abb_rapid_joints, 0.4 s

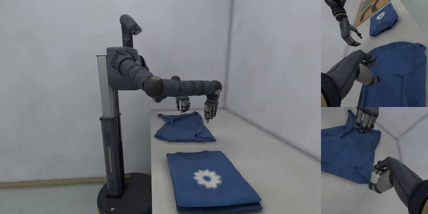R joints 59 46 -64 78 102 -69 -64, 560 -217 150, 0 0 -100, 9 100 0, 36, tips 15 22 124, 21 73 125, 4 73 125, -13 72 121, -27 74 109. L joints 24 12 -43 118 33 -88 -4, 409 -32 154, 0 1 -100, -49 87 1, 36, tips 15 -21 125, 21 -72 126, 4 -72 125, -12 -73 121, -28 -75 109. Torso joints 801. Base. Camera 378 -1178 447, -9 97 -23, 100 9 -2
T_ROB_R: MoveAbsJ [59.1,45.8,-64.4,77.6,101.9,-69.3,-64.1], vmax, fine, tool0;
T_ROB_R: g_MoveTo 36.0;
T_ROB_R: Set_thumb [14.9,21.6,124.1];
T_ROB_R: Set_index [21.0,72.5,125.5];
T_ROB_R: Set_middle [3.5,72.5,125.5];
T_ROB_R: Set_ring [-12.9,72.4,121.3];
T_ROB_R: Set_little [-27.3,74.5,109.4];
T_ROB_L: MoveAbsJ [23.6,11.8,-42.7,117.8,32.5,-87.9,-4.4], vmax, fine, tool0;
T_ROB_L: g_MoveTo 36.4;
T_ROB_L: Set_thumb [14.9,-21.0,124.5];
T_ROB_L: Set_index [21.1,-72.4,125.5];
T_ROB_L: Set_middle [3.9,-72.4,125.2];
T_ROB_L: Set_ring [-12.4,-72.9,121.5];
T_ROB_L: Set_little [-27.7,-74.6,109.1];
Set_torso [801.2];
Set_base [0.0,0.0,0.0];

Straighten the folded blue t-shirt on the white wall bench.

T_ROB_R: MoveAbsJ [57.6,41.7,-65.6,73.9,100.6,-67.4,-66.4], vmax, fine, tool0;
T_ROB_R: g_MoveTo 36.1;
T_ROB_R: Set_thumb [15.0,21.3,124.1];
T_ROB_R: Set_index [21.0,72.6,125.5];
T_ROB_R: Set_middle [3.8,72.4,124.9];
T_ROB_R: Set_little [-28.0,74.2,109.0];
T_ROB_L: MoveAbsJ [25.6,9.3,-54.8,112.4,29.9,-80.1,-0.8], vmax, fine, tool0;
T_ROB_L: g_MoveTo 36.5;
T_ROB_L: Set_thumb [14.9,-20.8,124.5];
T_ROB_L: Set_index [21.1,-72.5,125.5];
T_ROB_L: Set_middle [3.9,-72.4,125.1];
T_ROB_L: Set_ring [-12.4,-73.0,121.5];
T_ROB_L: Set_little [-27.6,-74.8,109.1];
